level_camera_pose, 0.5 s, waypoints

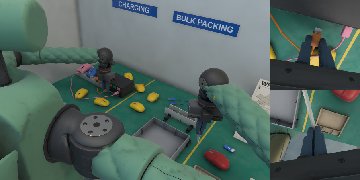R 258 550 578, 0 100 0, 99 0 -15, 1. L -140 693 1046, 0 100 1, 79 1 -62, 15. Base. Camera 750, 2 55 83, 100 -4 0
R565638394500600500599500485001 L465673511500600501579501438015 B500500500

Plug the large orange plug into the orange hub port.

R565638394500600500599500485000 L466676515497600502579504438000
